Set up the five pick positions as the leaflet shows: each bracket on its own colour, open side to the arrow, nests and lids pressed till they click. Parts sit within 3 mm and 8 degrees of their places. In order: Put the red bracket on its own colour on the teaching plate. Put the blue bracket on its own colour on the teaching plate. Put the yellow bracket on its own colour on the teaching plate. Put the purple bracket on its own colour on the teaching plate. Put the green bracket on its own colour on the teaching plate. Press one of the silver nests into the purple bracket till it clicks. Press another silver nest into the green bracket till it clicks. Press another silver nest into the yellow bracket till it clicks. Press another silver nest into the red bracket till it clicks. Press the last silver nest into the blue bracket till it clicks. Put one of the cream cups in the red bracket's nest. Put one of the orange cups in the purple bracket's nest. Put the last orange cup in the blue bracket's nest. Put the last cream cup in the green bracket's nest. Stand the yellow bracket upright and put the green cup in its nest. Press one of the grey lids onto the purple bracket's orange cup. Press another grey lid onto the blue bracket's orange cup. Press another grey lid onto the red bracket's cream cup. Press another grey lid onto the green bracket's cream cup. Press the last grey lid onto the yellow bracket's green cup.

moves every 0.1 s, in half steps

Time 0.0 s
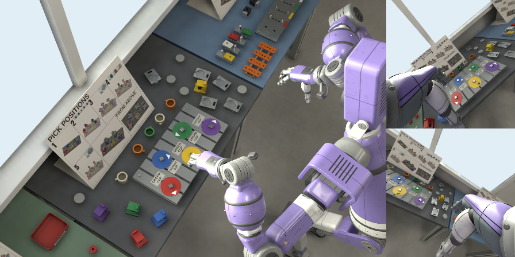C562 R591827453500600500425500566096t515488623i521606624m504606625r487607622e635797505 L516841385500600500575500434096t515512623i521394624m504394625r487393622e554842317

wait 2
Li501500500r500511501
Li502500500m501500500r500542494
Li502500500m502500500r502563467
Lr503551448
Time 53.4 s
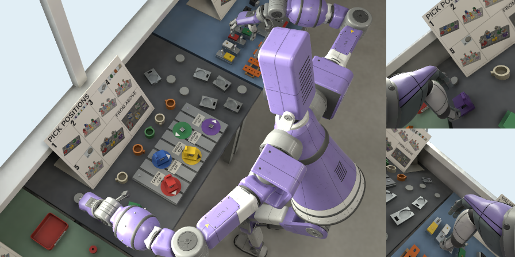C562 R555860541499600500407500537064t515507625i523586625m506586625r490540566e651813516 L418885367500600500583500444056t515489625i524418626m506418625r490459566e499816316

hold
R500500500
hold
L500502500
L500512498
L500522498
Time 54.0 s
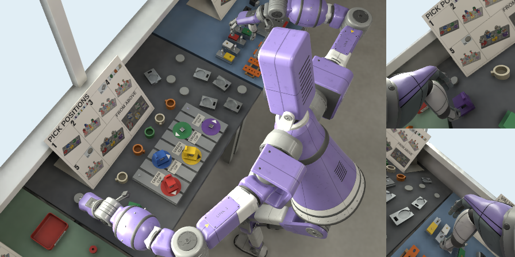C562 R555860541499600500407499537064t515507625i523586625m506586625r490540566e651813516 L418886366500600500583500444056t515489625i524418626m506418625r490459566e499816316

L500536498500498500500
L502546500
L502548500
L500548498
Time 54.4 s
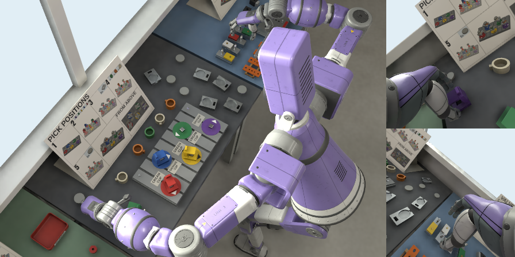C562 R555860541499600500407499537064t515507625i523586625m506586625r490540566e651813516 L418894366500600500583500445056t515489625i524418626m506418625r490459566e497818318

L500540498
L500530496
L500518498
L500510500
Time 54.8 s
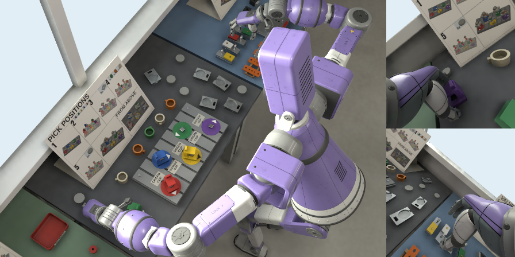C562 R555860541499600500407499537064t515507625i523586625m506586625r490540566e651813516 L418901366500600500583500445056t515489625i524418626m506418625r490459566e496820320

hold
L500502500
hold
L500500500
Lt500498500i500503500m500503500
L500500500t500495500i500505500m500505500
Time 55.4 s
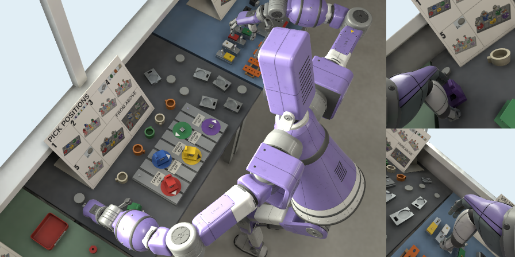C562 R555860541499600500407499537064t515507625i523586625m506586625r490540566e651813516 L418902366500600500583500445055t515489625i524419626m506418625r490459566e496820320

L500502500m500505500
Lt500496500i500505500m500505500
Lt500496500i500506500m500505500
Lt500496500i500506500m500505500
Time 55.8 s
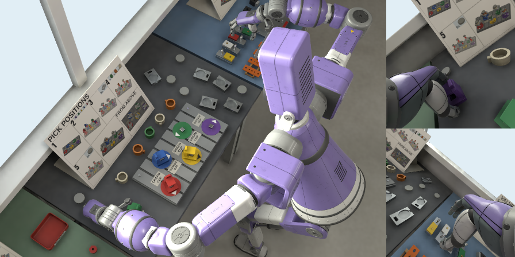C562 R555860541499600500407499537064t515507625i523586625m506586625r490540566e651813516 L418902366500600500583500445043t515483625i524425626m506425625r490459566e496820320

Lt500496500i500507500m500505500
Lt500500499i500502500m500505500
Lt501493499i500505499m500503499
Lt502479495i499510497m500507497r500500498
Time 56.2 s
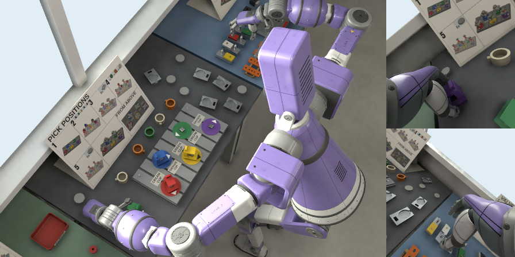C562 R555860541499600500407499537064t515507625i523586625m506586625r490540566e651813516 L418902366500600500583500445039t515483624i524429626m506429626r490459566e496820320

Lt503467491i498516496m499512495r500500497
Lt503464489i498517495m499515495
Li498518495m499516495r500500497
L500498500i498519495r500500497
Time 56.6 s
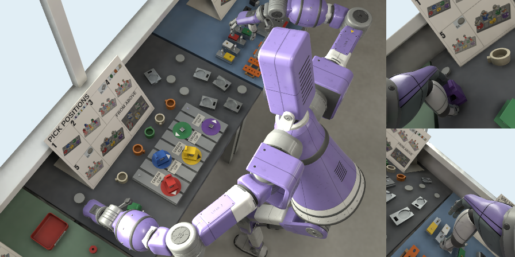C562 R555860541499600500407499537064t515507625i523586625m506586625r490540566e651813516 L418902366500600500583500445036t515480624i524429626m506429625r490459563e496820320

L498488500m500516494
L498474500r500500497
L498454502
L500438502
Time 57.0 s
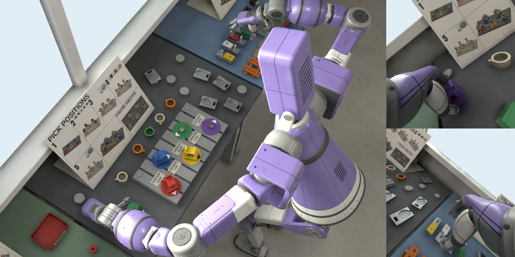C562 R555860541499600500407499537064t515507625i523586625m506586625r490540566e651813516 L418897366500600500583500445036t515480624i524430626m507429625r490459559e497819319

L504418502500502500500r500499498
L510412507500508498500
L531426526500528498500
L554452549500548500500t504465488r500499499
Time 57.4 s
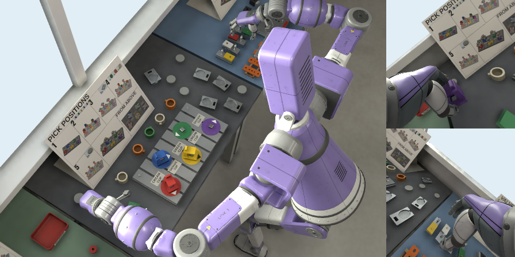C562 R555860541499600500407499537064t515507625i523586625m506586625r490540566e651813516 L421880368500600500578500437036t514480624i524430626m507429625r490458557e500816315

L569474564500562500500
L575488568500566500500e496492500
L577496568500566498500
L579498568500566498500
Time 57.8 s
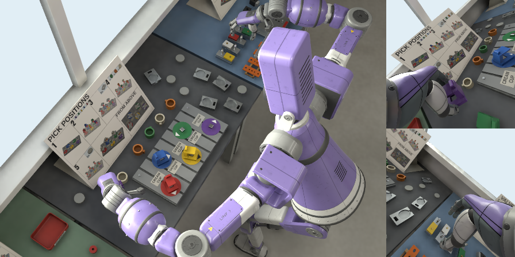C562 R555860541499600500407499537064t515507625i523586625m506586625r490540566e651813516 L436876382499600499542500409035t515480624i524430626m507429625r490458556e501814314

L581500568500568498500
L579500568500568498500
L579498568500568498500
L580498570502568498500
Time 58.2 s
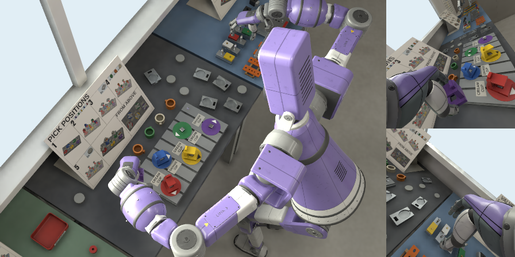C562 R555860541499600500407499537064t515507625i523586625m506586625r490540566e651813516 L453876396499600499493499400035t515480624i524430626m507429625r490458556e496815319

L581498568502566498500e466494544
L581500566500566498500
L579496566500566498500
L577496566500564498500
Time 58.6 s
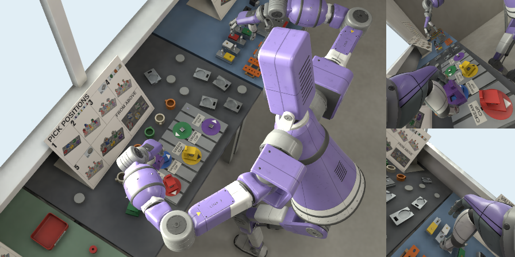C562 R555860541499600500407499537064t515507625i523586625m506586625r490540566e651813516 L470876411500600500446500416035t515480624i524430626m507429625r490458556e489814329

L577496566500564500500e462496574
L579496566500566500500e464492582
L577496566500566498500
L579496568500568498500
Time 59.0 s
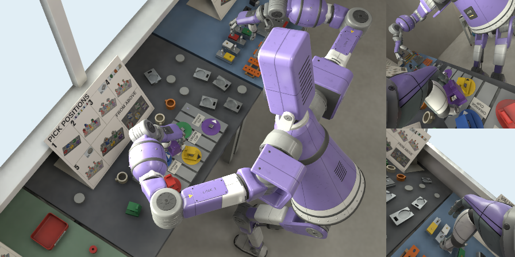C562 R555860541499600500407499537064t515507625i523586625m506586625r490540566e651813516 L487875425500600500413500451035t515480624i524430626m507429625r490458556e481814347

L579498568500566500500
L577496568500564500500e486498615
L579496568500564500500t505465489r499499499e494496620
L579496566500566500500e505498628
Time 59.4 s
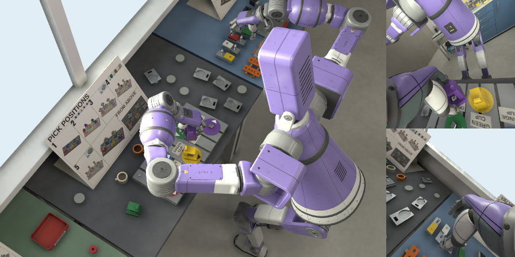C562 R555860541499600500407499537064t515507625i523586625m506586625r490540566e651813516 L504874440500600500400500498036t515480624i524430626m507429625r490457556e478814371

L579500564500564500500e517504629
L575504566500564500500e529506630
L565530555500554500500e532520608
L550552541500540500500e532530582
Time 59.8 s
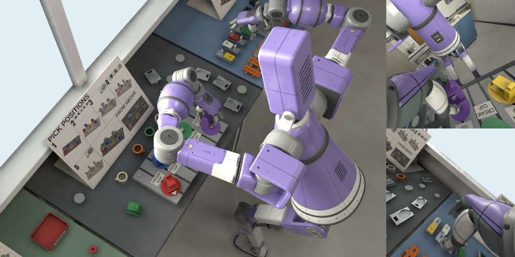C562 R555860541499600500407500537064t515507625i523586625m506586625r490540566e651813516 L520877453500600500410500543036t516480624i524429626m507429625r489457555e484816398

L527560521500522500500e522534545
L508554506502508500500e511530519
L498544500e504524502
L498530500e502516500
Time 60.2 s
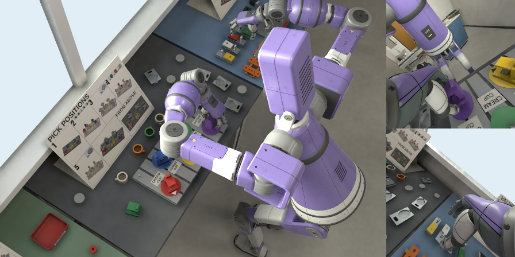C562 R555860541499600500407499537064t515507625i523586625m506586625r490540566e651813516 L523889456500600500415500553036t516480624i524429626m507429625r489457555e487823404

L500516500
L500508500
hold
hold
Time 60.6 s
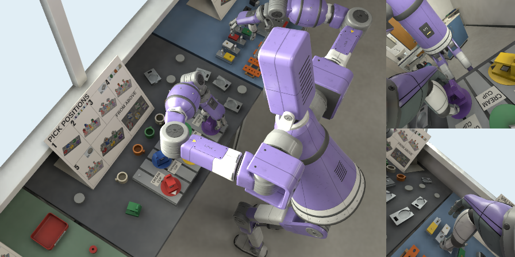C562 R555860541499600500407499537064t515507625i523586625m506586625r490540566e651813516 L523891456500600500415500552036t516480624i524429626m507429625r489457555e487824404

hold
L500500502496500502500
L500502502492502504500
L502506502
L502508502496502502500
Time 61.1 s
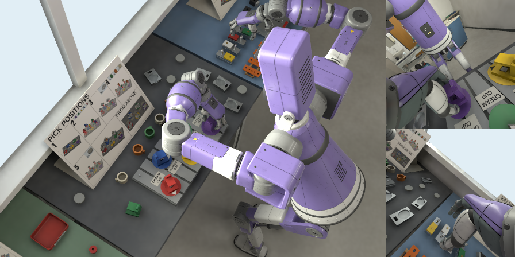C562 R555860541499600500407499537064t515507625i523586625m506586625r490540566e651813516 L523892456499600497415501553036t516480624i524429626m507429625r489457555e488824406

L500510500
L500510500
L500510500
L500510498
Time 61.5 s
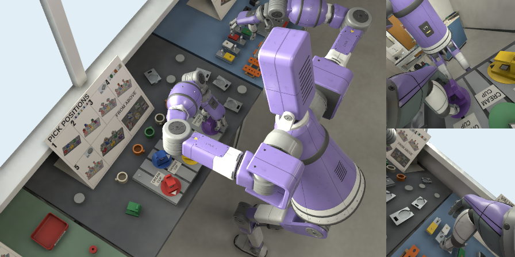C562 R555860541499600500407499537064t515507625i523586625m506586625r490540566e651813516 L523894456498600496415501553036t516480624i524430626m507429625r489457555e489825407

L500512498
L500510500
L498508500
hold
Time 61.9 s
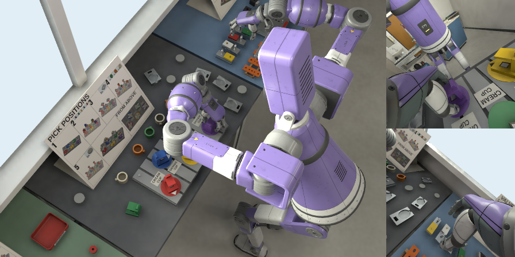C562 R555860541499600500407499537064t515507625i523586625m506586625r490540566e651813516 L523896456498600496415501553036t515480624i524429626m507429625r489457555e489827407

hold
L498500500t501482496i499510498m499508498
L500498500t500499500i500501500m500501500
L500496500t500501500i500499500m500499500
Lt500501500i500498500m500498500
L500496500t500501500i500498500m500498500
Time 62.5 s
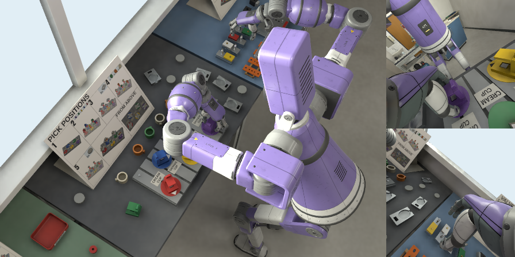C562 R555860541499600500407499537064t515507625i523586625m506586625r490540566e651813516 L523895456498600496415501553041t515483625i524427626m506427625r489457555e489826407

L500492500t500502500i500498500m500498500
L500482500t500506500i500492500m500493500r500502504
L500472500t500506500i500491500m500492500r501503506e496478498
L500458500i500493499r501502507e494470498
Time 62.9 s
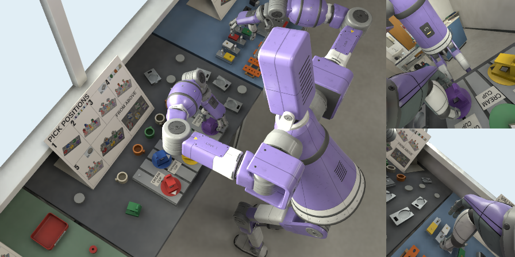C562 R555860541499600500407499537064t515507625i523586625m506586625r490540566e651813516 L523891456498600496415501553054t515488625i524419626m506420626r490459560e489824407

L500444498500498500500t500501500i500498499r500501506e492466494
L489432489500492500500r500500504e483464473
L473432475500484500500r500500503e476462455
L453452449500470498500e464472416
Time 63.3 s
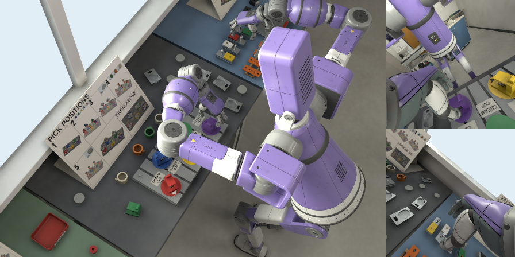C562 R555860541499600500407499537064t515507625i523586625m506586625r490540566e651813516 L519877452498600496411500546055t515489625i524418625m506418626r490459565e485816402

L436474429500456498500e460482384
L428492416500450498500e467494368
L428498418500450500500e481496371
L426502420500448500500e493498371
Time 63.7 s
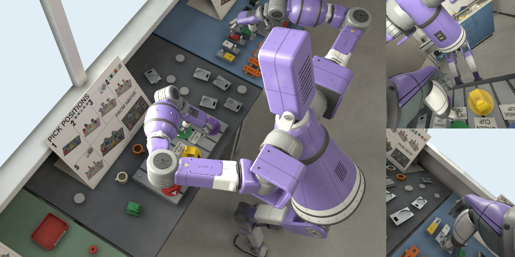C562 R555860541499600500407499537064t515507625i523586625m506586625r490540566e651813516 L504875435500600497401500511055t515489625i524418625m506418626r490459566e478814375

L428504422500448500500e502500380
L426504418500448500500e512500378
L428500418500450500500e522500385
L428496418502450502500e527498399
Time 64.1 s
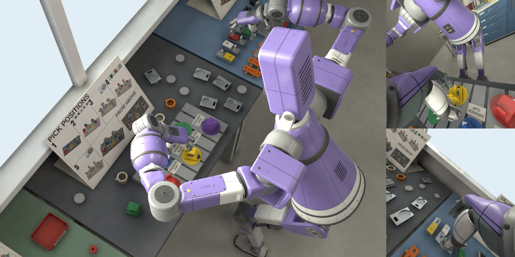C562 R555860541499600500407499537064t515507625i523586625m506586625r490540566e651813516 L488875418501600498404501472055t515489625i524418625m506418626r490459566e481814349

L428500418500450502500e533500406
L428500418500450500500e537502414
L430498420500450500500e538500426
L426500416500448502500
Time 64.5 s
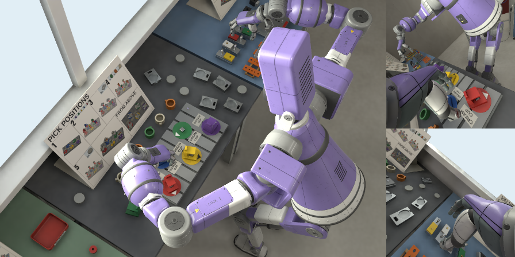C562 R555860541499600500407499537064t515507625i523586625m506586625r490540566e651813516 L475875402502600499419501442055t515489625i524418625m506418626r490459566e488814330

L426500418500450502500
L426502418500450502500
L426502422500450502500
L426506420500450502500
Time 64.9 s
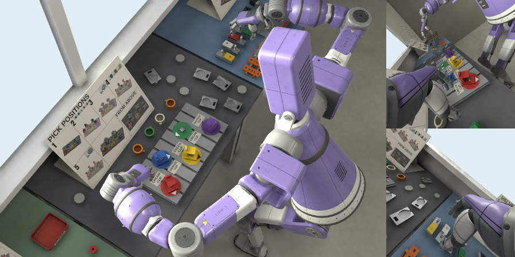C562 R555860541499600500407499537064t515507625i523586625m506586625r490540566e651813516 L456875382501600500450500413055t515489625i524418625m506418626r490459566e496815319

L430512424500452502500
L447526441500462502500
L464538460500474502500
L485536483
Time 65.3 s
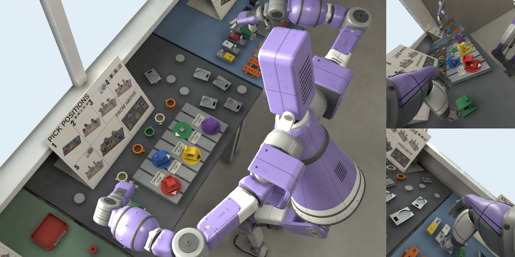C562 R555860541499600500407499537064t515507625i523586625m506586625r490540566e651813516 L446881371500600500473500404055t515489625i524418625m506418626r490459566e499816316

L496526496
L500514502
L502508500
hold
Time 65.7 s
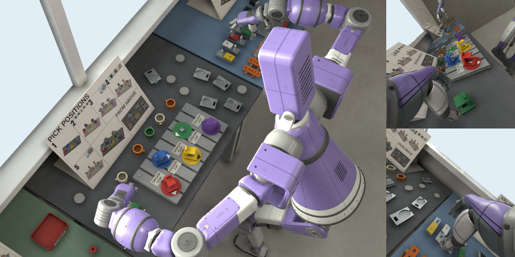C562 R555860541499600500407499537064t515507625i523586625m506586625r490540566e651813516 L446884371500600500473500404055t515489625i524418625m506418626r490459566e499817317

L500502500
hold
hold
L502510502500498500500
L504522502
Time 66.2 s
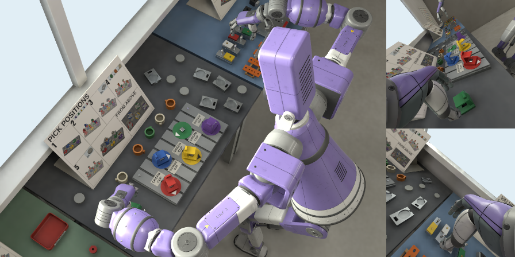C562 R555860541499600500407499537064t515507625i523586625m506586625r490540566e651813516 L447886371500600500473500404055t515489625i524418625m506418626r490459566e499817317

L504538500e494500506
L502546500
L500550500
L502550498
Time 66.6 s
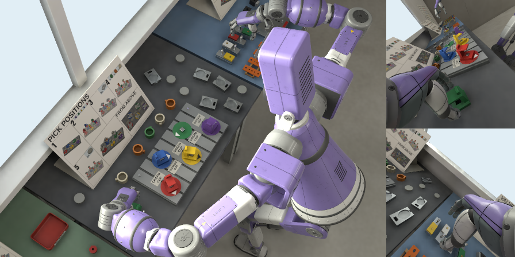C562 R555860541499600500407499537064t515507625i523586625m506586625r490540566e651813516 L447896371500600500473500404055t515489625i524418625m506418626r490459566e497819318

L500540498
L500530498
L500520500
L500512500
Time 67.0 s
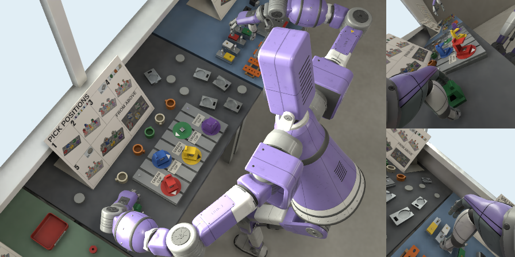C562 R555860541499600500407499537064t515507625i523586625m506586625r490540566e651813516 L447902371500600500473500404055t515489625i524418625m506418626r490459566e496821320

hold
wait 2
L500500500t500495500i500505500m500505500
L500502500
Lt500495500i500505500m500505500
